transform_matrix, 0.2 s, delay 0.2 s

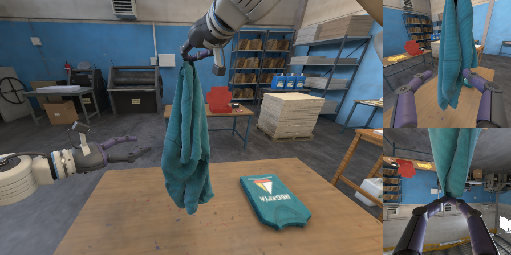R 538 -120 820, 93 13 -34, -13 99 0, 0, tips 0 -6 147, 0 8 148. L 486 51 593, 52 -84 -11, -85 -53 0, 61, tips 0 39 146, 0 -38 147. Base. Head -13 24. Camera 106 -19 804, 89 -20 -41, -22 -98 0
right matrix: -0.339 -0.134 0.931 0.538 -0.042 0.991 0.128 -0.120 -0.940 0.004 -0.342 0.820; gripper: 0.000; thumb: 0.000 -0.006 0.147; index: 0.000 0.008 0.148
left matrix: 0.063 -0.850 0.524 0.486 -0.094 -0.527 -0.844 0.051 0.994 0.004 -0.113 0.593; gripper: 0.061; thumb: 0.000 0.039 0.146; index: 0.000 -0.038 0.147
base: 0.000 0.000 0.000
head: -0.222 0.418

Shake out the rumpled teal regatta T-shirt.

right matrix: -0.338 -0.135 0.931 0.538 -0.041 0.991 0.128 -0.121 -0.940 0.005 -0.341 0.820; thumb: 0.000 0.022 0.130; index: 0.000 -0.030 0.122
left matrix: 0.108 -0.770 0.629 0.482 -0.134 -0.638 -0.758 -0.007 0.985 -0.002 -0.173 0.595; gripper: 0.049; thumb: 0.000 0.033 0.145; index: 0.000 -0.028 0.145
head: -0.222 0.419
